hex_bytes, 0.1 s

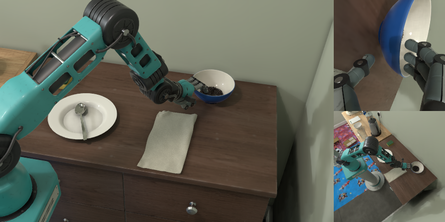R 127 904 1095, 60 56 57, 41 -83 39, 39, tips 0 -28 122, 19 27 123, 0 26 123, -19 26 123. Camera 962, 2 67 75, 100 -3 0

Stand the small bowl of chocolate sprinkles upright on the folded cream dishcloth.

7FC7EB832800800800A14800800800800800800800800800800800800
